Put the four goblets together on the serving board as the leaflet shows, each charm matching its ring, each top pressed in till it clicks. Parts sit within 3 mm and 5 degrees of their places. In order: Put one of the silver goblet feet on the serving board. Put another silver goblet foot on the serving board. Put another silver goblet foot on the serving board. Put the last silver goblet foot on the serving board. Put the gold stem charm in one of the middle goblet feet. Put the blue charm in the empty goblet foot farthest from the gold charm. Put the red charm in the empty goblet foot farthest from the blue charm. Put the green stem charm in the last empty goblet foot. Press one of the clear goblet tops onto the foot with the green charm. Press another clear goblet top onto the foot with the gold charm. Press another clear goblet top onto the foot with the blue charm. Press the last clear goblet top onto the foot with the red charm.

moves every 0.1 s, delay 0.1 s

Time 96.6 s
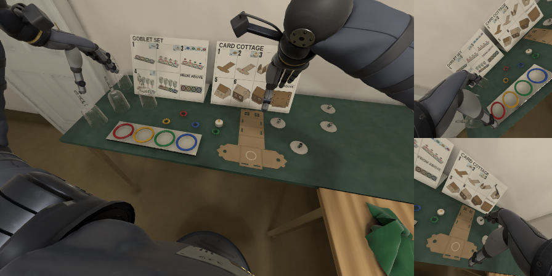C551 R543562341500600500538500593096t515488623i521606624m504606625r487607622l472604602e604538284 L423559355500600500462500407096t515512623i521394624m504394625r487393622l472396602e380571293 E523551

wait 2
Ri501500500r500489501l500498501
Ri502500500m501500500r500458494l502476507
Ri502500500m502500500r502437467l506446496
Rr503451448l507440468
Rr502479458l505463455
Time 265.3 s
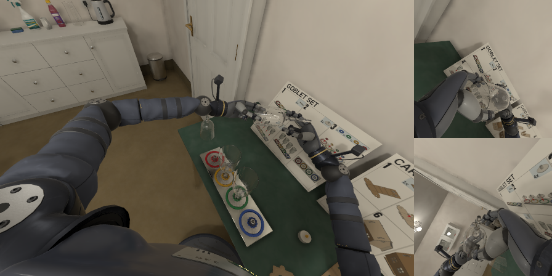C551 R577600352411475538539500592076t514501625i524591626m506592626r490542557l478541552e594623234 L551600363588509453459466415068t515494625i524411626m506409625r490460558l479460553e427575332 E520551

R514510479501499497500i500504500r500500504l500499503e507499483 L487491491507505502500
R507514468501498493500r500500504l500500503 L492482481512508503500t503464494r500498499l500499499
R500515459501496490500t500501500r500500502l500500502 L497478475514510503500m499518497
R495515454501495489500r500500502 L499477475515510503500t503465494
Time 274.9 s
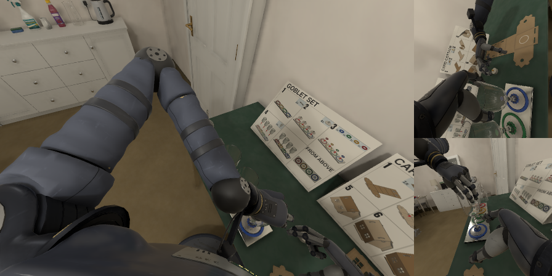C551 R568637257420559508491476597092t515493624i524601626m506600626r490540566l479539559e587598159 L543619280512595529405502532072t514495625i524410626m506407625r490457556l478458551e472543337 E520551

L499481500t501515499i499488499m500488500r500501504l500501503
L499474500t501511499i499493499m500493500r500502507l501502505
L499474500i500498500r500501504l500500503
L500479500r500499503l500500503e496477496
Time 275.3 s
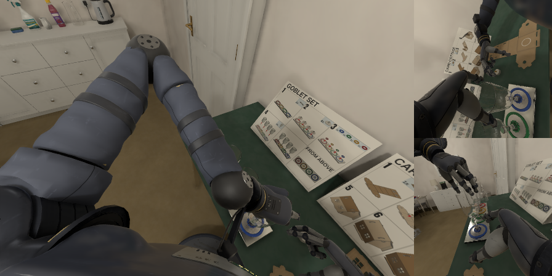C551 R568637257420559508491476597092t515493624i524601626m506600626r490540566l479539559e587598158 L543611280512595529405502532096t514510624i523399626m506395625r490459561l478460555e470536336 E520551

L500488500i500497499r500500502l500500502
Lr500500502
Ll500500501
L500500501r500501501l500500501
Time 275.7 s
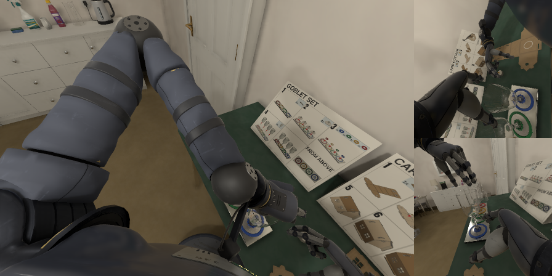C551 R568637257420559508491476597092t515493624i524601626m506600626r490540566l479539559e587598159 L543605280512595529405502532096t515511623i524395625m506395625r490459564l478460558e469530335 E520551

R501498500 L499499502t500497501i500504501m500504500r500501502l501501501
R505492500499501497500 L496495509499498499500t500496501m500502500r500501501
R511485499499502494500 L491492518497496499500t500483503i500509502m500508500r500500498l501500499
R520479499498502491500 L485492530495493499500t500495501i500501500m500502500r499500500l500500501
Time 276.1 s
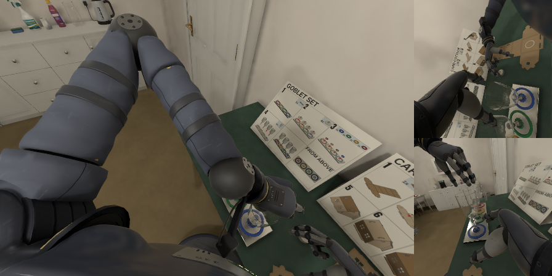C551 R570635257422561508492477597092t515493624i524601626m506600626r490540566l479539559e587596158 L541604283512595528405503530093t515507625i523400626m506398625r490460566l479461559e466530336 E520551

R528476499497503488500e508486495 L480494540493491498500t500488502i500506501m500507500r500500498l500500499
R533476498497503486500e497499499 L478497546492488497500t500508499i500497499m500498500r500500501l500500501
R534477498496504484500e491511504 L478500550491487497500
R534478498496504484500e497511506 L477501551490486497500
